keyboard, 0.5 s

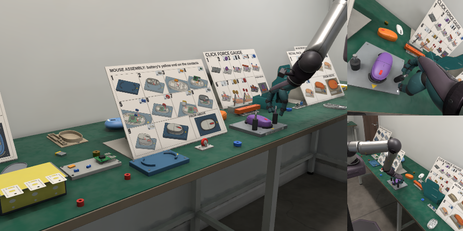R 410 321 1247, -2 100 1, -48 -2 88, 35, tips 15 22 124, 24 72 125, 7 71 125, -10 41 65, -22 40 58. Base. Camera 1187, 0 27 96, 100 -1 0

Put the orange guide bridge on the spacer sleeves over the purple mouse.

> a14 r39 w50 i3 q3 j2 ring 0 -1 0 little 1 0 1
